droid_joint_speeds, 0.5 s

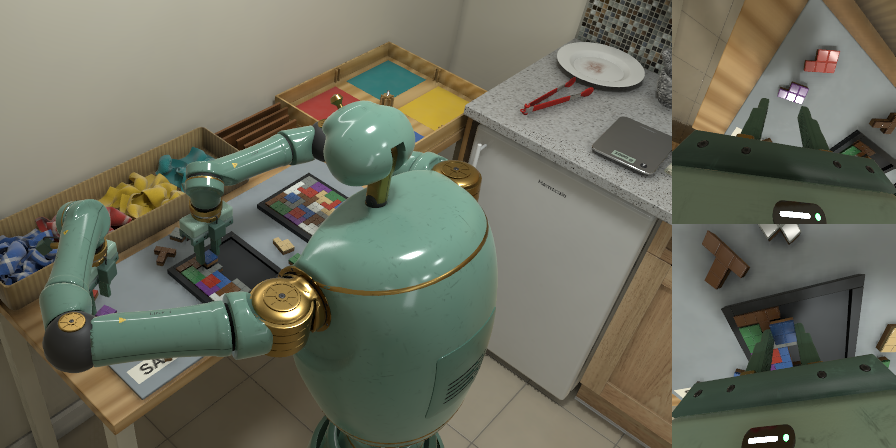R joints 98 -1 -91 79 -129 107 46, 491 74 53, 0 0 -100, 0 -100 0, 31. L joints 107 62 -96 103 124 -106 98, 509 339 86, 0 0 -100, 40 -92 0, 42. Torso joints 224. Base. Camera -439 812 1215, 46 -59 -67, -73 -67 9

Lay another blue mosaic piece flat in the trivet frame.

[-0.04, -0.01, -0.02, -0.01, -0.02, -0.03, 0.02, 0.75, 0.00, 0.00, 0.00, 0.00, 0.00, 0.00, 0.00, 0.62, 0.000, 0.000, 0.000, 0.000]
